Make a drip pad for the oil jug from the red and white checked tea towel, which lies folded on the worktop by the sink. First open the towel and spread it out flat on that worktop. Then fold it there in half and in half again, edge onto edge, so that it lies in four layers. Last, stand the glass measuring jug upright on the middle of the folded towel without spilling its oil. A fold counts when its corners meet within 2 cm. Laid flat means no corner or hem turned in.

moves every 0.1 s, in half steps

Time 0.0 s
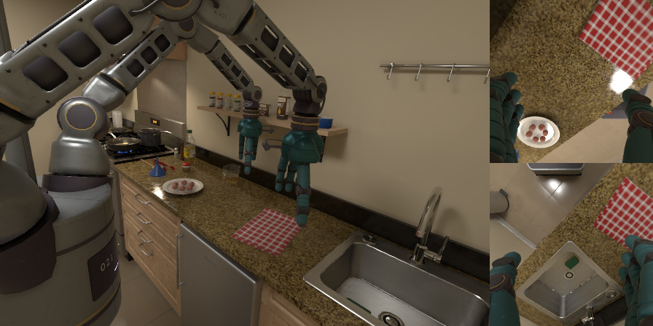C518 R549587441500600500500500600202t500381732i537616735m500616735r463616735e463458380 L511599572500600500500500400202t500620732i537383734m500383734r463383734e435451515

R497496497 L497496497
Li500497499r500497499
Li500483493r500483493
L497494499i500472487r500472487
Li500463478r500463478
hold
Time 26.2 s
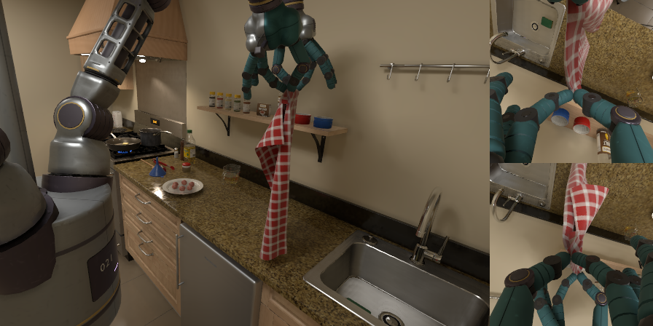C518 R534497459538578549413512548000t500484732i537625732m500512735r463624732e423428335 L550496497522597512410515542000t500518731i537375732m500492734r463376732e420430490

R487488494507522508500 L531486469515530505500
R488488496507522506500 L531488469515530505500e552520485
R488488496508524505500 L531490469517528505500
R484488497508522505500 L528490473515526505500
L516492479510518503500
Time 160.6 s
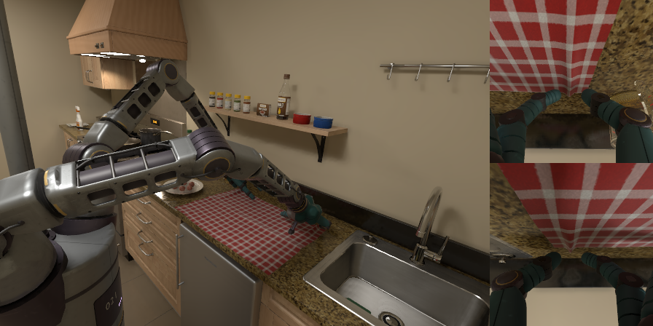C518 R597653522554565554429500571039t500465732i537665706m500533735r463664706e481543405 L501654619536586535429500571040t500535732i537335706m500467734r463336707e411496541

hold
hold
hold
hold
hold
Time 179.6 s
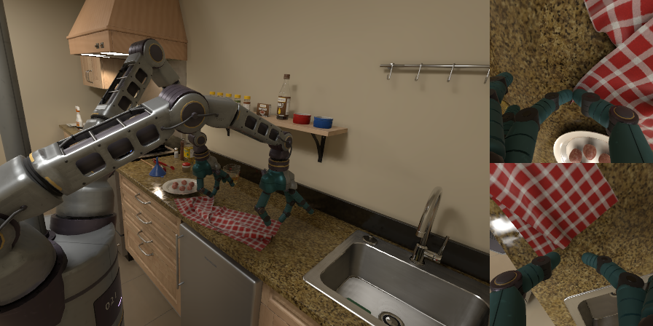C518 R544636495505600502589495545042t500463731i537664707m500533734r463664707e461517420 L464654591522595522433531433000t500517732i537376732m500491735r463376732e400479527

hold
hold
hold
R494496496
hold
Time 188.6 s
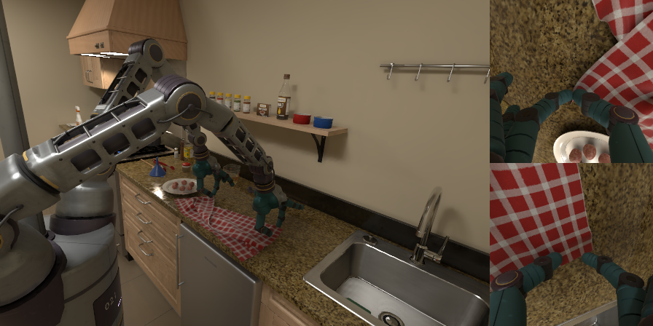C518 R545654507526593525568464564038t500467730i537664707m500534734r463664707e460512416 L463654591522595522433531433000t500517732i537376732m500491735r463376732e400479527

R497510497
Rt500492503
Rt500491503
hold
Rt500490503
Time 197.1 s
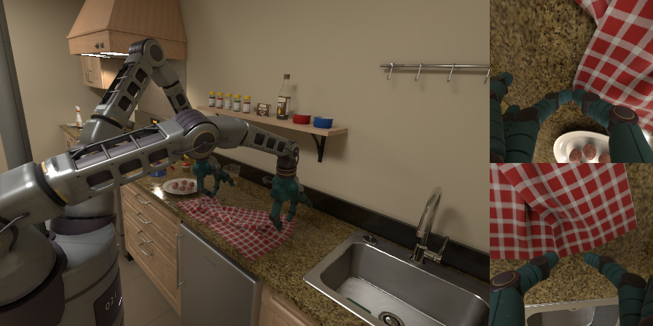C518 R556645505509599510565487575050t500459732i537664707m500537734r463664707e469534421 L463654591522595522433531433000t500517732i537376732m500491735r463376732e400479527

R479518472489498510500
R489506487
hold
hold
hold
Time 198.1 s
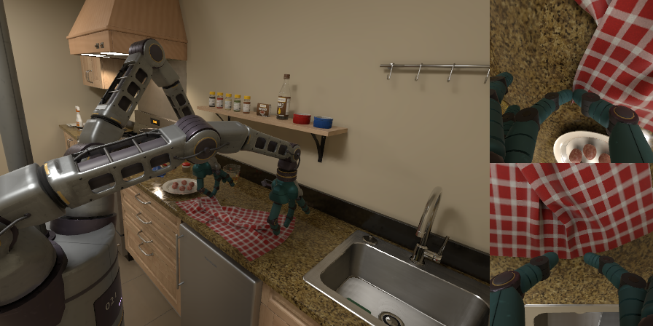C518 R553649501504600505564494577050t500459732i537664707m500537734r463664707e469538422 L463654591522595522433531433000t500517732i537376732m500491735r463376732e400479527

R491542499498486501500
R494530500500488500500
R495514498
hold
R497496497
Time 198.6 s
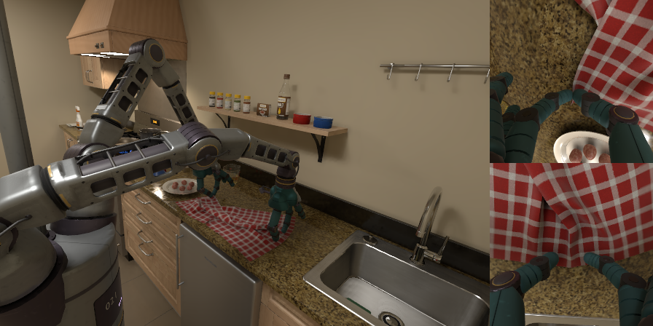C518 R552656502503600504557495582049t500460731i537664707m500537734r463664707e470542423 L464654591522595522433531433000t500517732i537376732m500491735r463376732e400479527

R497496497500500500500
hold
Rt500500501
hold
hold
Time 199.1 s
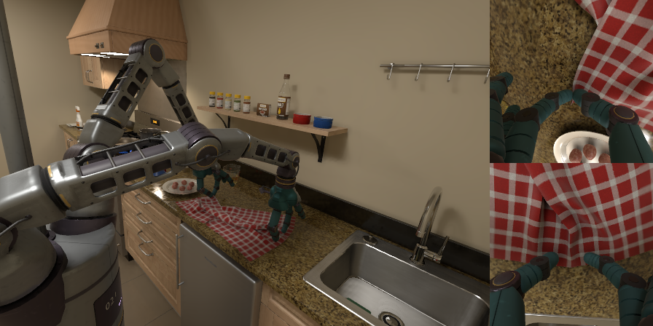C518 R552656502503600504557495582049t500460732i537664707m500537734r463664707e470543423 L463654591522595522433531433000t500517732i537376732m500491735r463376732e400479527

R497498499
R497500499
R497502497
hold
hold
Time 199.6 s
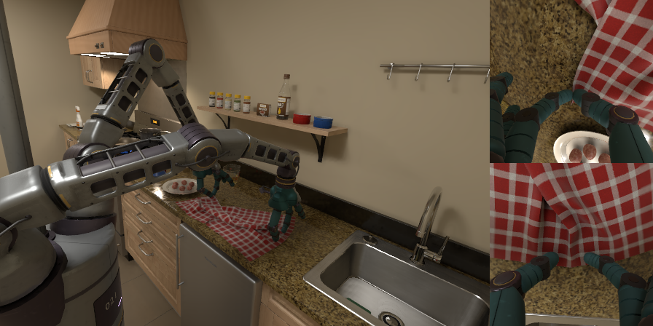C518 R552656502503600504557495582049t500460732i537664707m500537734r463664707e470543423 L463654591522595522433531433000t500517732i537376732m500491735r463376732e400479527

Rt500499500
hold
hold
Rt500499500
R497502499t500504500m500496500
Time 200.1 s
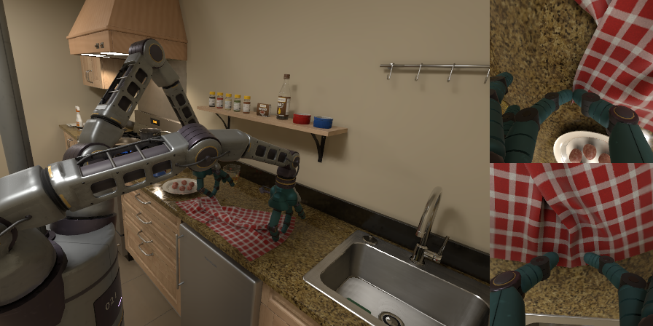C518 R552656502503600504557495582049t500460732i537664707m500537734r463664707e470544423 L463654591522595522433531433000t500517732i537376732m500491735r463376732e400479527

Rt500505500m500495500
hold
Rt500505500m500495500
Rt500505500m500495500
Rm500495500
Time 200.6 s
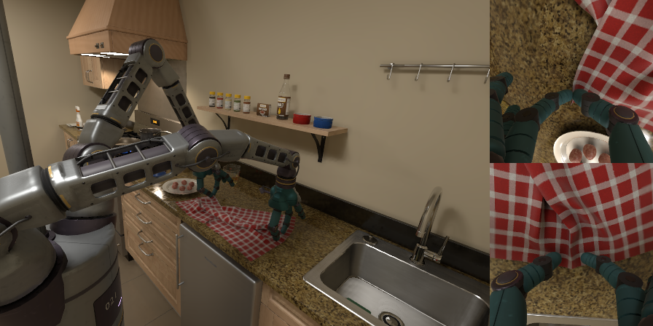C518 R552656502503600504557496582036t500466732i537664707m500531734r463664707e470544424 L463654591522595522433531433000t500517732i537376732m500491735r463376732e400479527

Rt500504500m500495500
Rt500504500m500495500
Rt500504500m500495500
Rt500504500m500495500
Rt500504500m500495500
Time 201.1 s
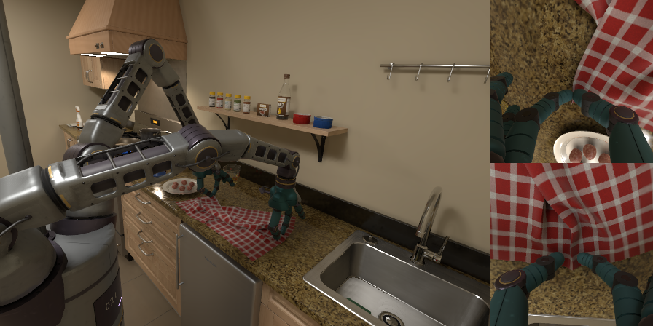C518 R552656502503600504557495582024t500471731i537664707m500523734r463664707e470544424 L463654591522595522433531433000t500517732i537376732m500491735r463376732e400479527

Rm500495500
Rt500503501m500495500
R497502497t500503501m500495500
Rt500504501m500495500
R497504497t500504500m500495500
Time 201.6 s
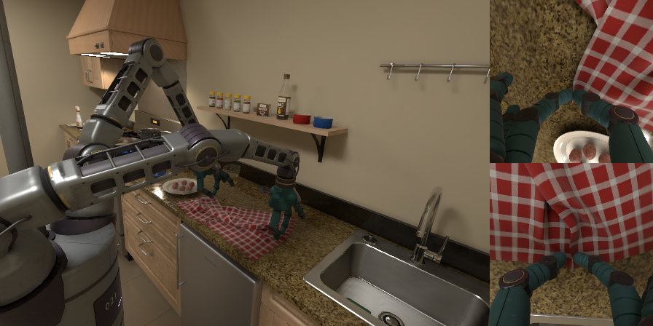C518 R552656502503600504557495582012t500476732i537664707m500516735r463664707e470544423 L463654591522595522433531433000t500517732i537376732m500491735r463376732e400479527

Rt500505500m500495500
Rt500505500m500495500
Rm500495500
Rt500504501m500495500
Rt500504501m500494500
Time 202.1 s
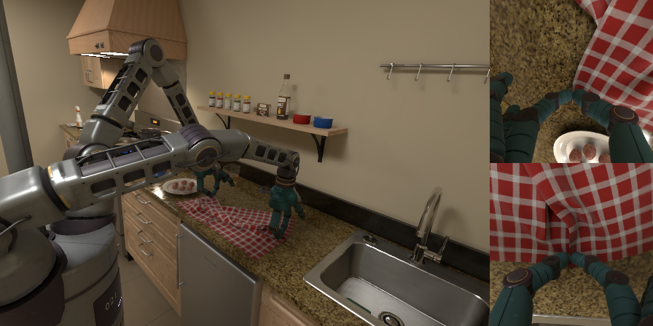C518 R552656501503600504557495582000t500482732i537664707m500510735r463664707e470544423 L463654591522595522433531433000t500517732i537376732m500491735r463376732e400479527

Rt500501500m500498499
Rt500505498i500498502m500490496r500498501
Rt500510496i500493506m500483493r500493506
Rt500512495i500490509m500480491r500490509
Ri500489509r500490508
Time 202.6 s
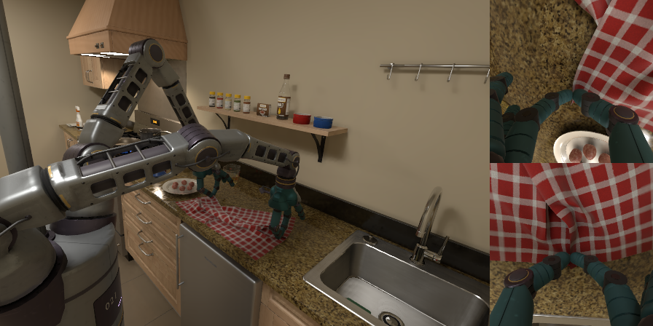C518 R552656502503600504557495582000t500483732i537658712m500509736r463659712e470544423 L463654591522595522433531433000t500517732i537376732m500491735r463376732e400479527

Ri500490508r500490508
Ri500490508r500490507
Ri500489507r500495503
Ri500493505
Rr500502499
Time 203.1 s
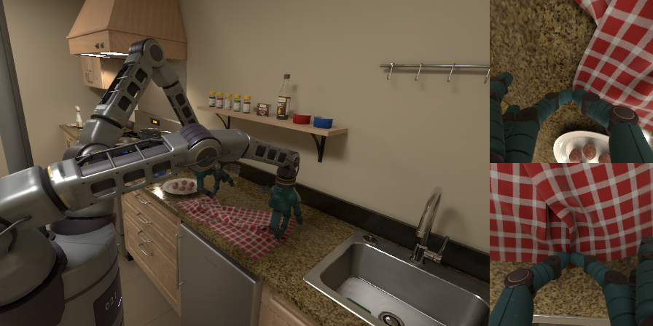C518 R552656502503600504557495582000t500483732i537639726m500509736r463637727e470544423 L463654591522595522433531433000t500517732i537376732m500491735r463376732e400479527

Ri500503498
hold
R499494496 L497490499498500501500
R500472494 L497474497495500504500
R502452489502504499500 L496456495492500507500
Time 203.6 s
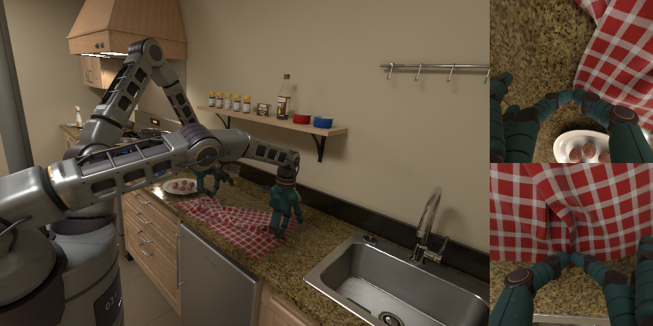C518 R553655501503600504557495582000t500483732i537639726m500509736r463641725e470543423 L463653591521596521433529432000t500517732i537376732m500491735r463376732e399478527

R508438476503508497500 L495446491491500510500
R513440465505512496500 L494448489491500510500
R514446463505512496500 L495450493491500510500
R512454470504512499500 L496458495492500507500
R506472483 L497474497
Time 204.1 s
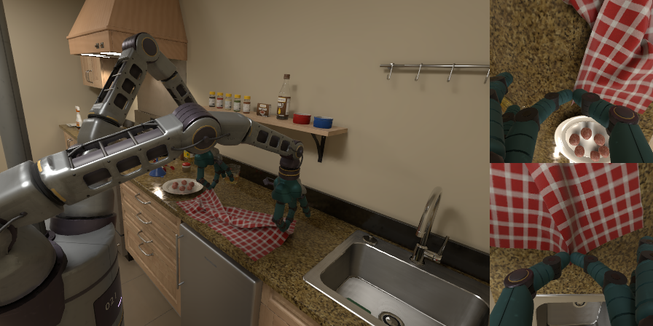C518 R556642495507600507564490576000t500483732i537639726m500509736r463641725e470528416 L462641589513598514431519430000t500517732i537376732m500492735r463376732e395475523

hold
hold
hold
hold
hold
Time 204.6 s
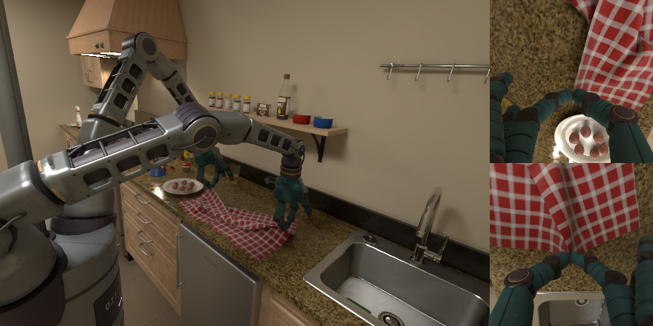C518 R556641494506600507565491575000t500483732i537639726m500509736r463641725e470529415 L462640589513598513431518430000t500517732i537376732m500492735r463376732e395474522

R499494496
R499494496
hold
R497494497
hold
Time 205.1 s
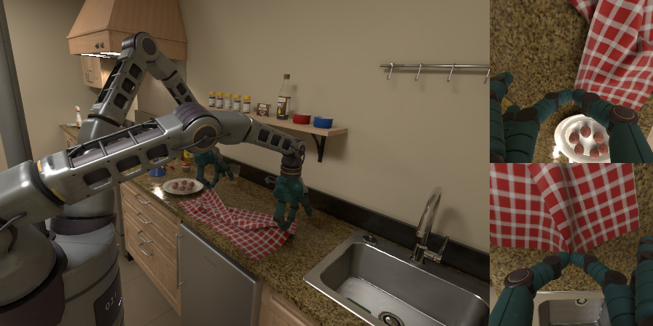C518 R557641494506600507565491575000t500483732i537639726m500509736r463641725e470528415 L462640589513598513431518430000t500517732i537376732m500492735r463376732e395474522

hold
hold
hold
hold
hold
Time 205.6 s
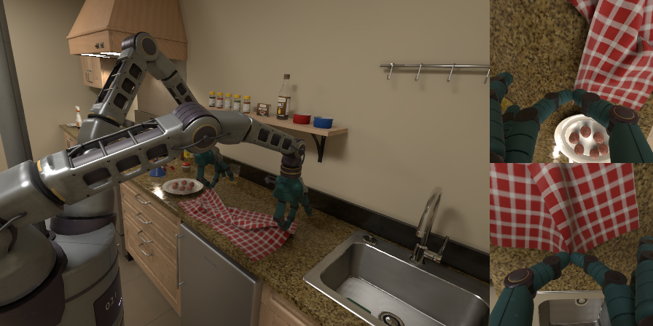C518 R557641494506600507565491575000t500483732i537639726m500509736r463641725e470528415 L462640589513598513431518430000t500517732i537376732m500492735r463376732e395474522

hold
hold
hold
hold
hold
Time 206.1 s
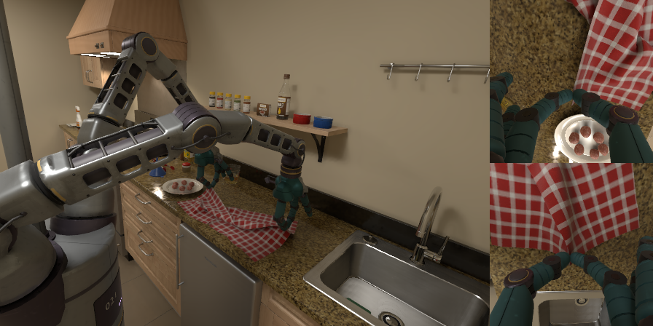C518 R557641494506600507565491575000t500483732i537639726m500509736r463641725e470528415 L462640589513598513431518430000t500517732i537376732m500492735r463376732e395474522

hold
hold
hold
hold
R498492494 L497490497499500503500
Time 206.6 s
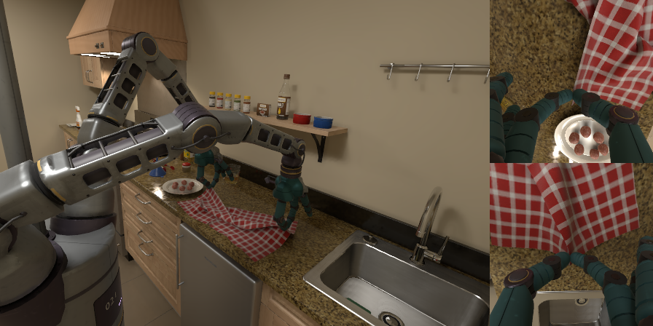C518 R557641494506600507565491575000t500483732i537639726m500509736r463641725e470528415 L462640589513598513431518430000t500517732i537376732m500492735r463376732e395474522

R499472485502502499500 L493470494497500503500
R502446476502504499500 L490446489495500504500
R503428469502506499500 L488432485495498504500
R503426467500506500500 L487432483496500506500
R501432468500506500500 L488434485494500507500
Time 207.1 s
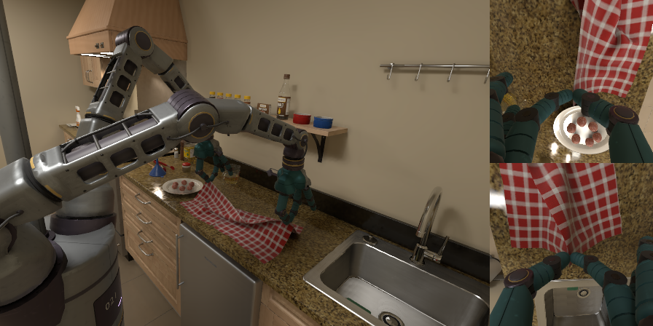C518 R558629489507599508568490573000t500483732i537639726m500509736r463641725e469519410 L460629587510599510430514429000t500517732i537376732m500492735r463376732e391470517

R502434470500504500500 L488436485494500507500
R499432468500504500500 L486434484494500507500
R493432469500504500500 L482434481496500506500
R488434466 L479434478495500504500
R484434468 L476434475
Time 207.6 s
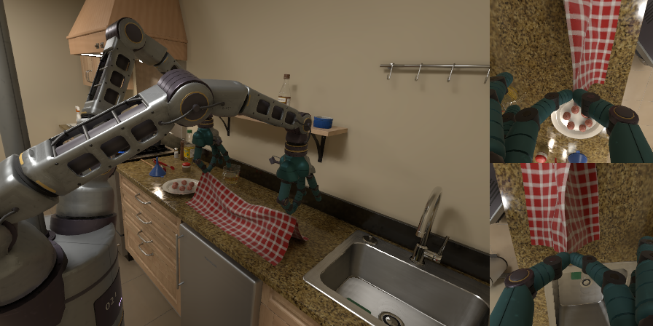C518 R557613482508599508570488570000t500485731i537639726m500505734r463641725e465508403 L456613583505600506430508429000t500517732i537376732m500492735r463376732e386465509

R483434466r500501499 L476434475
R481434466500500500500 L476434475497500503500
R479436465 L475436473
R480438469m500486492 L475438473
R481444471t500510496 L477444477497500503500
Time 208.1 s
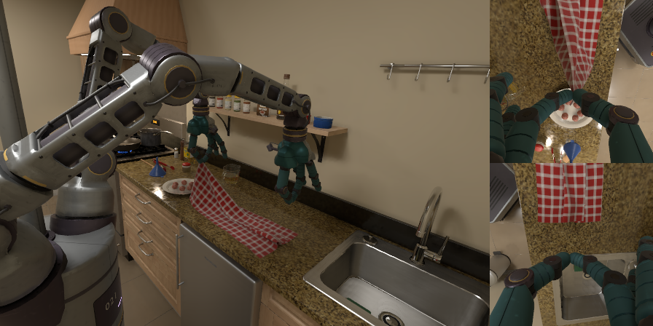C518 R553598474509599509570487570000t500485731i537639726m500507735r463636728e460496395 L451598576505600505430507429000t500517732i537376732m500492735r463376732e378460499

R484450474 L480450480
R488458479t500505498i500498501m500493496r500500499 L483460483
R489466483t500501500i500502499m500498499r500505497 L486466486
R493480488500500500500t500500499i500508494m500498499r500511493 L492478490
R495490493i500514491r500516489
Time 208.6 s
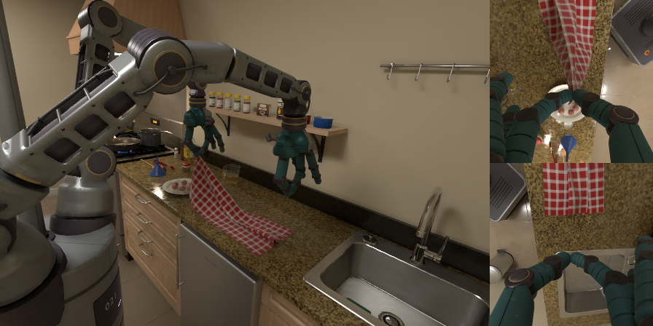C518 R550589469509599509570487570000t500485731i537637728m500509735r463638727e457490391 L447589573504600505430506429000t500517732i537376732m500492735r463376732e374458493

Ri500514490r500513491
Ri500513491r500509493 L498498501498500501500
Rt500501500i500509493 L497496499
Rr500506495
Ri500505496
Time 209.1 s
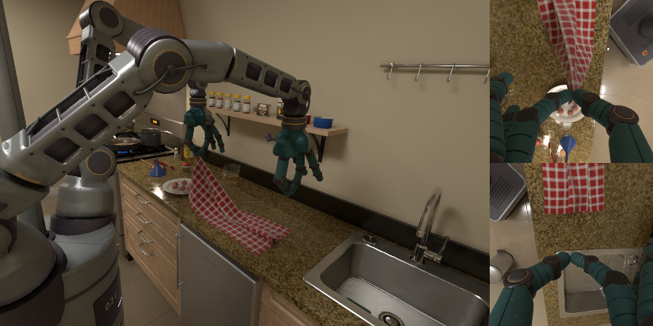C518 R550589469509599509570487570000t500484731i537648720m500509734r463646721e457490391 L447589573503600503430505429000t500517732i537376732m500492735r463376732e374458494

Rr500507495
hold
hold
hold
Rr500501499
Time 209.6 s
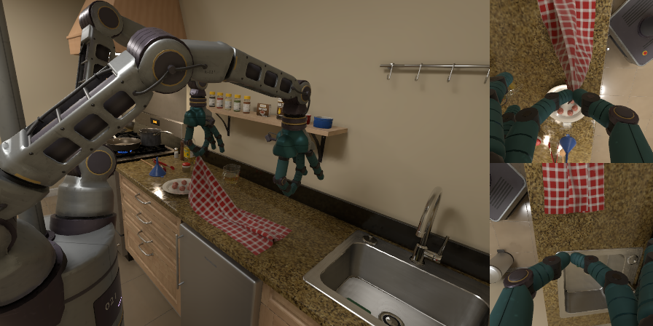C518 R550589469509599509570487570000t500484731i537650719m500509734r463653717e457490391 L447589573503600503430505429000t500517732i537376732m500492735r463376732e374458494

hold
Rt500502500
Rr500499500
Rr500498501
Rt500502499r500497502
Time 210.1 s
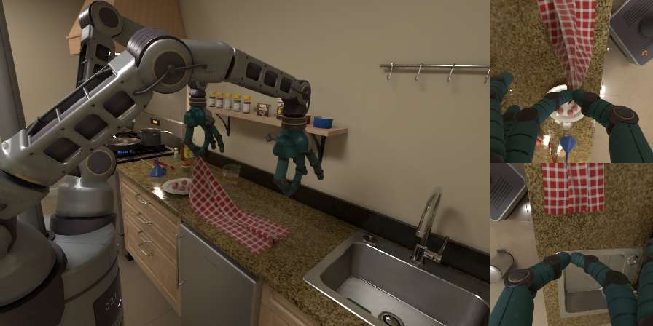C518 R550589469509599509570487570000t500484732i537650719m500509734r463651717e457490391 L447589573503600503430505429000t500517732i537376732m500492735r463376732e374458494

Rr500494504
hold
hold
hold
hold
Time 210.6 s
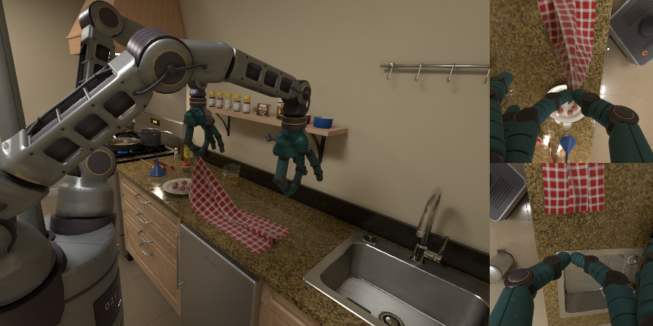C518 R550589469509599509570487570000t500484731i537650719m500509734r463646721e457490391 L447589573503600503430505429000t500517732i537376732m500492735r463376732e374458494

hold
hold
hold
hold
hold
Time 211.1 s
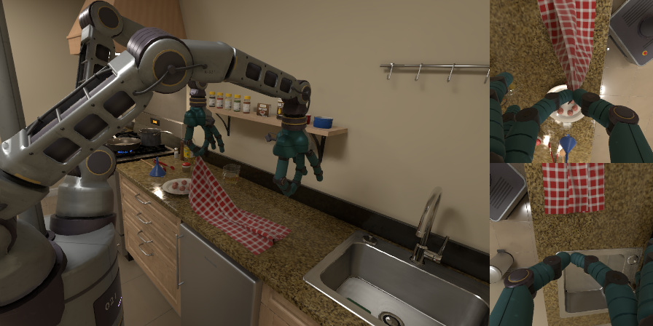C518 R550589469509599509570487570000t500484731i537650719m500509734r463646721e457490391 L447589573503600503430505429000t500517732i537376732m500492735r463376732e374458494

Rt500501500
hold
hold
Rt500501499
hold
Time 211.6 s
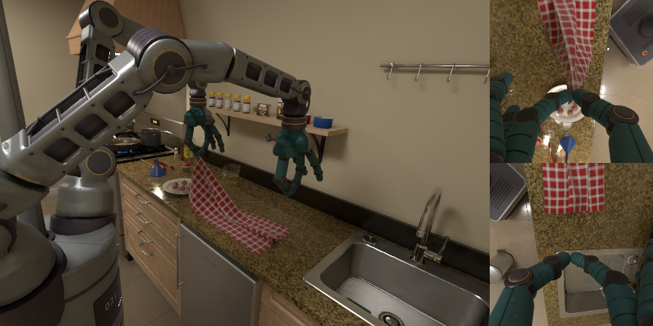C518 R550589469509599509570487570000t500484731i537650719m500509734r463646721e457490391 L447589573503600503430505429000t500517732i537376732m500492735r463376732e374458494

hold
R491530510503500497500t500499500i500506495m500500499r500501499
R483562523506500493500t500490500i500507495m500511500r500508494
R475586531509502490500t500481501m500523501r500516488
R476582532511502490500t500479501i500506495m500525501r500516488
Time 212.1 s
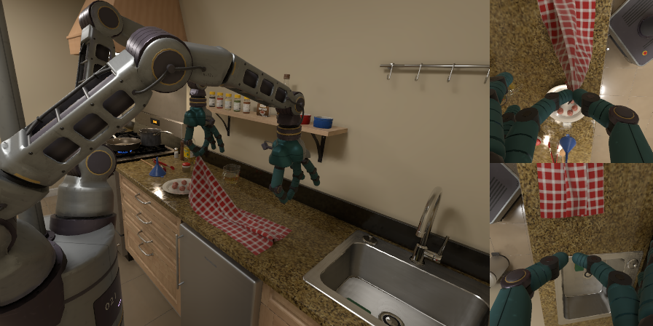C518 R548600473512599512570483569014t500476731i537654715m500518734r463653716e456490391 L447589573503600503430505429000t500517732i537376732m500492735r463376732e374458494

R475580531511502490500t500485500i500508492r500511491
R476580532511500490500t500493500i500509492
R476580532511500490500
R476580532511500490500m500500499
R475580531511502490500
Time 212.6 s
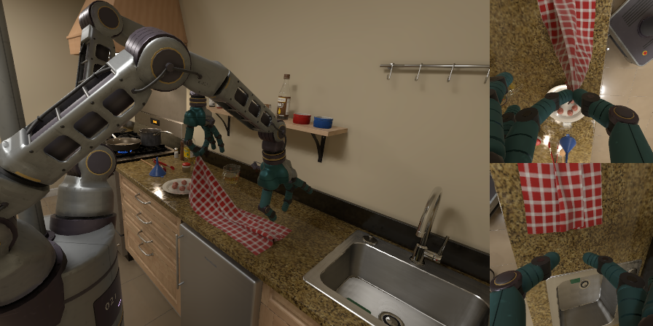C518 R544621482520596519569472567045t500462732i537665706m500535735r463664707e455490394 L447589573503600503430505429000t500517732i537376732m500492735r463376732e374458494

R475582531511502490500
R477584530511502490500
R480582527509500490500
R485580518506500493500
R492572514
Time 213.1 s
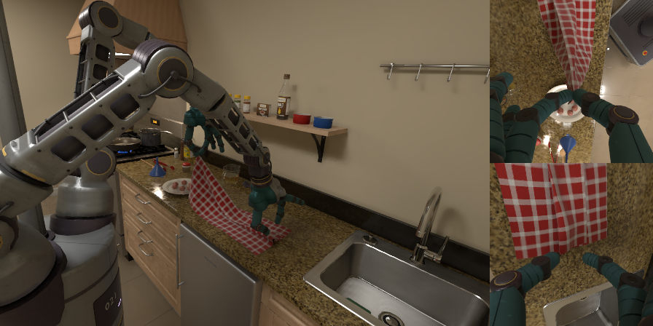C518 R540642490528593526567462563045t500462732i537665706m500535734r463664707e455495402 L447589573503600503430505429000t500517732i537376732m500492735r463376732e374458494

R498562507
R500548504
R497526499
hold
hold
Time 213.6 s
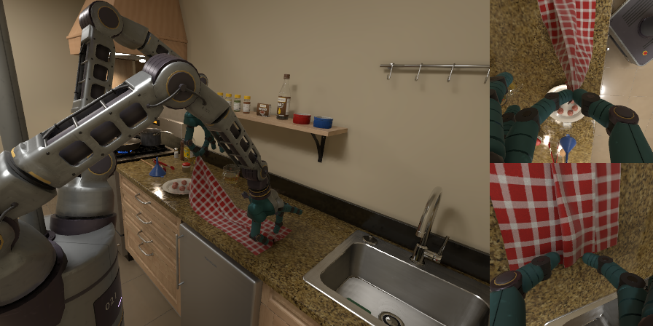C518 R540653491528592526567462563044t500462732i537665706m500535734r463664707e458500406 L447589573503600503430505429000t500517732i537376732m500492735r463376732e374458494

R497496499
hold
hold
hold
R499498498
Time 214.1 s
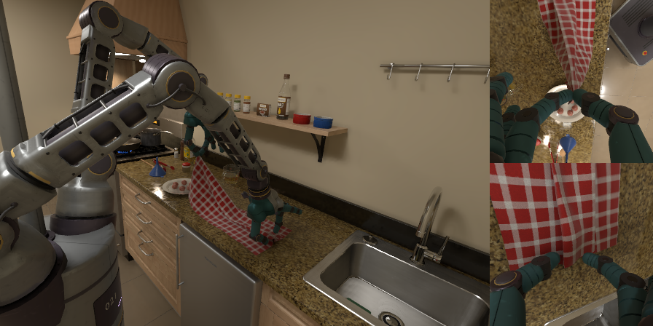C518 R540653491528592526567462563044t500462732i537665706m500535734r463664707e458500407 L447589573503600503430505429000t500517732i537376732m500492735r463376732e374458494

hold
hold
hold
hold
R486498484
